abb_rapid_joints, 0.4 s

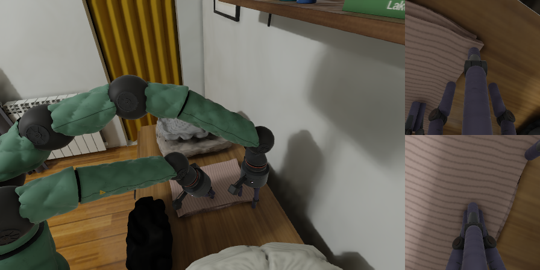R joints -63 99 -2 29 -10 42 -32, 387 580 26, 19 45 -87, 96 9 26, 2. L joints 41 42 9 58 -18 59 67, 514 627 45, 0 0 -100, 99 17 0, 57. Torso joints 201. Camera 632 164 645, -44 67 -59, 85 53 -3
T_ROB_R: MoveAbsJ [-62.6,99.3,-1.8,29.2,-9.9,41.7,-31.8], vmax, fine, tool0;
T_ROB_R: g_MoveTo 1.9;
T_ROB_L: MoveAbsJ [40.7,42.4,8.6,57.5,-17.9,59.2,66.7], vmax, fine, tool0;
T_ROB_L: g_MoveTo 57.0;
Set_torso [201.5];

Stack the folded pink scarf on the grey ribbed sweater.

T_ROB_R: MoveAbsJ [-62.4,99.7,-1.3,29.2,-9.9,40.5,-31.8], vmax, fine, tool0;
T_ROB_R: g_MoveTo 0.0;
T_ROB_L: MoveAbsJ [40.7,42.5,8.6,57.5,-17.8,59.2,66.7], vmax, fine, tool0;
